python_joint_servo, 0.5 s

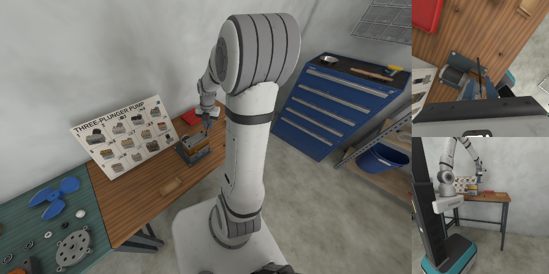R joints 8 13 118 -2 50 29, 481 -68 973, -2 -3 -100, -58 -81 3, 20. Torso joints 455. Base. Head -20 49. Camera -4 123 1484, 62 -23 -75, -35 -94 0
arm.servo_j([0.144, 0.219, 2.057, -0.040, 0.880, 0.504])
arm.gripper.move(0.020)
torso.move(0.455)
base.move(0.000, 0.000, 0.000)
head.move(-0.352, 0.852)

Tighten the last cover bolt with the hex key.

arm.servo_j([0.187, 0.232, 2.040, 0.002, 0.869, 0.435])
arm.gripper.move(0.060)
